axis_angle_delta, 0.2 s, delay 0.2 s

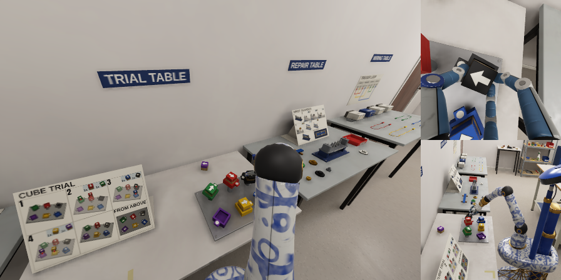R 557 -258 95, 62 3 -78, -6 -99 -9, 36, tips 0 -51 146, 12 6 146, -12 6 146. Base. Camera 28 130 678, 84 -20 -50, -23 -97 0

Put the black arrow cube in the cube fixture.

position: 0.2 0.1 -0.5; gripper: 2.1; thumb: 0.0 0.5 -0.1; index: 0.0 -0.3 0.0; middle: 0.1 -0.3 -0.1
base: 0.0 0.0 0.0
